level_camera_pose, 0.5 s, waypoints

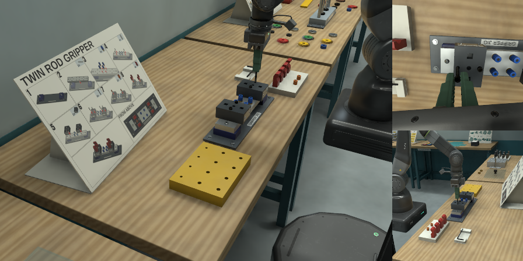R 194 482 1140, 0 100 0, -33 0 -94, 9. Base. Camera 616, 1 53 85, 100 -1 0
R549620535500600500467500406009 B500500500

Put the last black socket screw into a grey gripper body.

R549622535500600500467500406000
